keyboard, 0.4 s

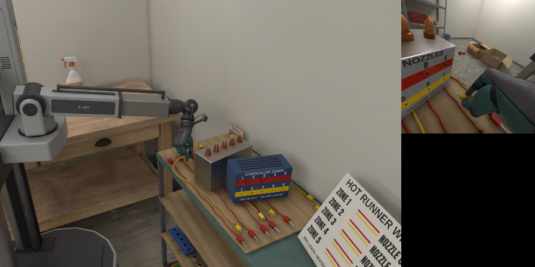R -39 964 1527, 28 94 -20, -59 0 -80, 0, tips 16 43 121, 15 64 122, 7 33 71, -8 29 64, -17 31 56. Base. Camera 1884, 1 48 88, 100 -1 0

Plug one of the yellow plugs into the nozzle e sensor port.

> d22 f6 s34 i1 e13
